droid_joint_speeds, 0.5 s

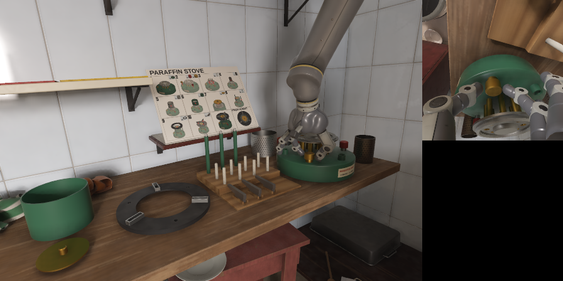R joints -19 32 -2 114 -49 32 11, 611 70 97, 29 -26 -92, 82 57 10, 36, tips 0 -30 175, 30 97 175, 0 30 178, -30 96 175. Torso joints 805. Base. Camera -77 487 355, 96 -12 -25, -14 -99 -6

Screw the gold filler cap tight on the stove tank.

[0.19, -0.08, 0.11, 0.16, -0.11, -0.35, -0.40, 0.73, 0.000, -0.003, 0.002, 0.000, 0.029, -0.023, 0.000, 0.003, 0.000, 0.000, 0.032, -0.023, 0.000, 0.000, 0.000, 0.000]
